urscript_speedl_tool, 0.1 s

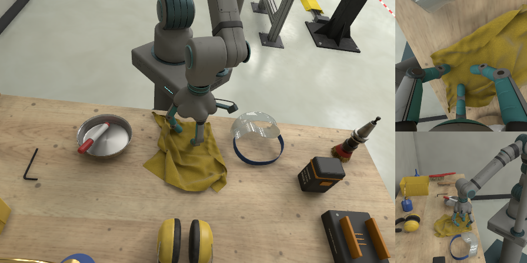R 73 635 504, 2 100 -1, -68 1 -73, 53, tips 0 -39 179, 30 17 179, -31 17 178. Camera 654, 12 78 62, 99 -15 0

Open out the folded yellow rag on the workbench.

speedl(in_tool([0.012, 0.004, 0.001, 0.00, 0.00, 0.00]), a=5)
rq_move(160)
set_thumb([0.000, 0.000, 0.000])
set_index([0.000, 0.000, 0.000])
set_middle([0.000, 0.000, 0.000])
